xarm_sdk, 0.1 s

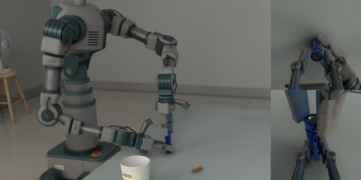R 478 -85 29, 78 53 -33, 56 -83 0, 20. L 476 -85 102, 1 0 -100, -17 -99 0, 34. Camera 1057 -1819 725, -37 90 -23, 93 37 -6
right.set_servo_cartesian([478.0, -85.3, 28.8, -179.9, -70.9, 33.8])
right.set_gripper_position(175)
left.set_servo_cartesian([475.6, -85.0, 102.0, -179.9, -0.4, -9.7])
left.set_gripper_position(297)

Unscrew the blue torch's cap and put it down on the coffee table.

right.set_servo_cartesian([478.1, -85.2, 28.4, -179.9, -70.8, 33.9])
right.set_gripper_position(3)
left.set_servo_cartesian([475.4, -85.5, 101.9, -179.9, -0.3, -30.4])
left.set_gripper_position(0)
